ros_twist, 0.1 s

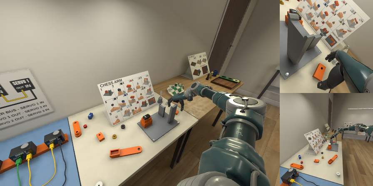R 375 -698 833, 0 0 -100, 98 20 0, 80, tips 15 -1 124, 23 94 126, 6 94 126, -10 40 66, -21 39 60. Base. Head -44 33. Camera 116 -69 1369, 60 -58 -54, -70 -72 0

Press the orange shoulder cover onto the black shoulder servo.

twist: {linear: {x: 0.000, y: 0.001, z: -0.020}, angular: {x: 0.00, y: 0.00, z: 0.00}}
gripper: {position: 0.080}
thumb: {thumb_x: 0.000, thumb_y: 0.000, thumb_z: 0.000}
index: {index_x: 0.000, index_y: 0.000, index_z: 0.000}
middle: {middle_x: 0.000, middle_y: 0.000, middle_z: 0.000}
ring: {ring_x: 0.000, ring_y: 0.000, ring_z: 0.000}
little: {little_x: 0.000, little_y: 0.000, little_z: 0.000}
cmd_vel: {linear: {x: 0.000, y: 0.000}, angular: {z: 0.00}}
head: {pan: 0.00, tilt: 0.00}
